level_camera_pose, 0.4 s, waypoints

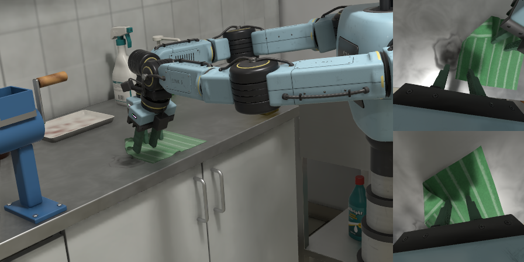R -162 510 1539, 0 100 6, 87 -3 49, 34. L -168 481 1392, -29 91 29, 72 0 70, 41. Camera 527, -3 31 95, 100 8 0
R459628635500600506587497549034 L458620598471591529572500570041

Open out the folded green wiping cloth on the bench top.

R453627635498600506587499549086
